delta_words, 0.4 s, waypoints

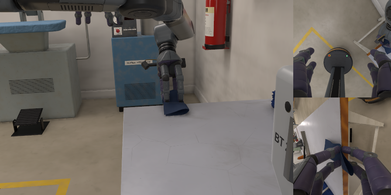R 72 319 909, 4 70 -72, -3 72 70, 0, tips 22 -12 174, 22 8 173, -22 9 173, -22 -11 174. L -177 76 1107, 0 100 0, 75 0 -66, 151, tips 22 88 176, 22 -88 176, -22 -88 176, -22 88 176. Camera 330, -1 32 95, 100 4 0

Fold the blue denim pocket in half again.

R up 6 near 2 tipaway 8 close 1t500505498i500495498m500494498r500506498 L right 0
